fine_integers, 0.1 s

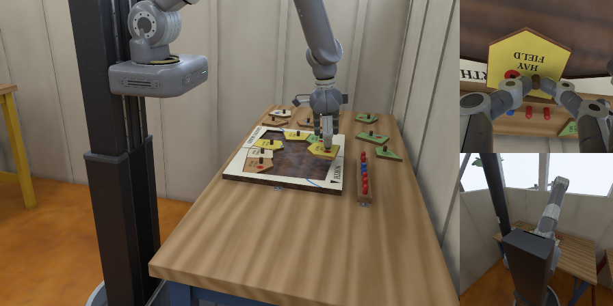R 556 171 88, 14 4 -99, -10 99 3, 7, tips 0 -17 175, 30 95 176, 0 13 178, -30 95 176. Base. Camera 578 -990 517, -27 88 -39, 96 29 1
55593,17094,8836,-1484,29970,550,713,0,-1705,17541,3034,9511,17603,0,1339,17779,-3034,9538,17615,0,0,0

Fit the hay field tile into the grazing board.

53990,17575,6717,-1675,30021,677,0,0,-660,17154,3034,9547,17579,0,-323,17048,-3034,9500,17632,-4,0,1
